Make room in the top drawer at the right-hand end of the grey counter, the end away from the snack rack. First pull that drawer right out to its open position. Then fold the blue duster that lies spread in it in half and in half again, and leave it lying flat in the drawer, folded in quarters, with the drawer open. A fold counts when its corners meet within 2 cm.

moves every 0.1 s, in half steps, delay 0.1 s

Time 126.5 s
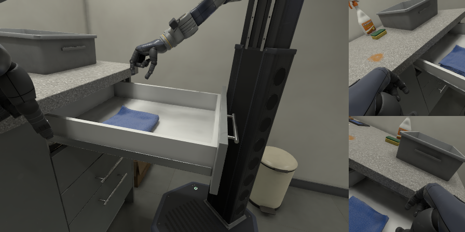C524 R472539421478593470403483518022t515521625i515573625m506544574r490540566l478539560e559458480 L452536312517594530577507436022t515479624i515427625m506457574r490459566l478461560e530476308

done
